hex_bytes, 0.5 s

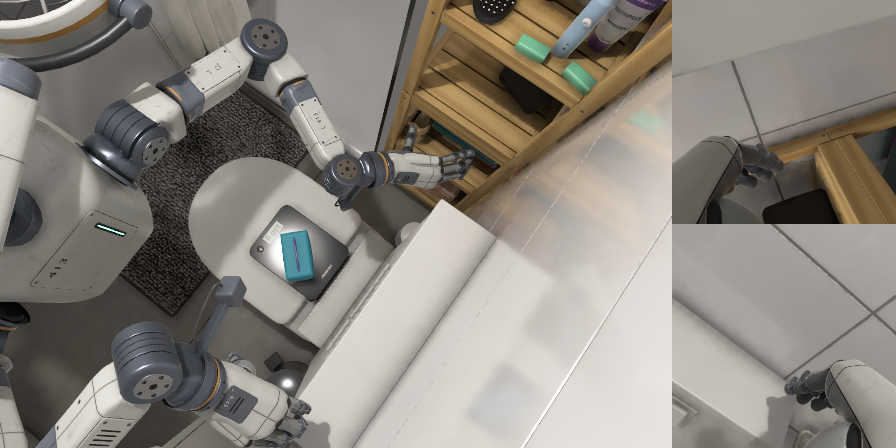R -91 714 -101, 0 100 0, 81 0 -59, 96, tips 15 -12 123, 21 106 124, 4 106 125, -13 107 122, -28 104 102. L 194 949 304, 52 43 74, -83 4 56, 96, tips 15 11 123, 21 -104 124, 4 -105 125, -13 -105 121, -28 -102 103. Camera 1840, 0 99 16, 100 0 0

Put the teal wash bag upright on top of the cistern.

800800800800800800000800800800800800800800800800800800800800800800D3FA6E63B51BAE6672000800800800800800800800800800800800800800800800
